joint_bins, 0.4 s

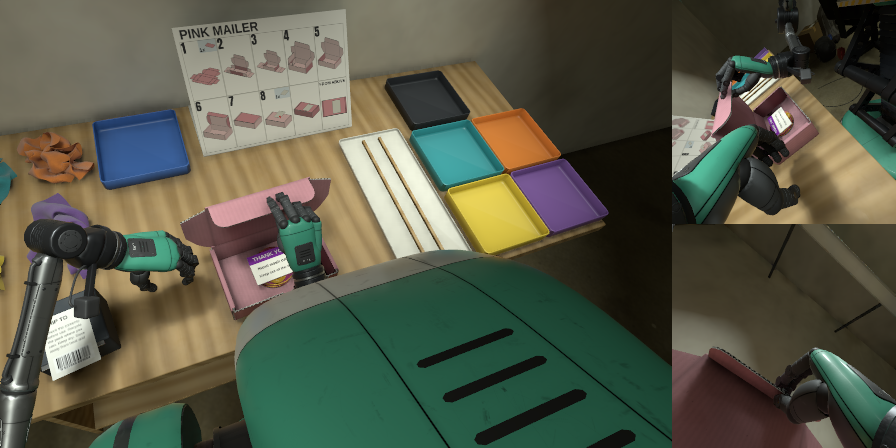R joints 33 34 -77 115 -87 -77 101, 464 -25 1002, 99 4 -14, 14 0 99, 0, tips 16 39 124, 25 51 125, 6 51 125, -11 43 56, -22 42 51. L joints 23 44 -11 115 83 -95 -52, 398 195 927, 1 0 -100, -3 100 0, 41, tips 15 -19 124, 21 -75 125, 4 -75 125, -13 -76 122, -27 -78 109. Torso joints 272. Base. Camera 39 103 1654, 45 -29 -84, -35 -93 13

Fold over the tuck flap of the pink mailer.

128 129 145 160 187 136 82 2 129 129 128 128 128 128 128 128 128 128 128 128 128 128 128 128 128 128 128 128 128 128 111 128 128 128 128 128 128 128 128 128 128 128 128 128 128 128 128 128 128 128
